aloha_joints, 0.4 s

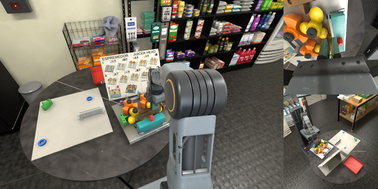R joints 14 17 107 0 57 -111, 474 -103 149, 0 0 -100, -99 -13 0, 11. Torso joints 380. Base. Head -20 41. Camera 19 137 675, 71 -26 -66, -35 -94 0
[0.242, 0.294, 1.860, -0.003, 0.988, -1.943, 0.12, 0.380, 0.000, 0.000, 0.000, -0.353, 0.720]

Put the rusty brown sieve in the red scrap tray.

[0.244, 0.284, 1.849, -0.002, 1.011, -1.945, 0.00, 0.380, 0.000, 0.000, -0.001, -0.354, 0.719]
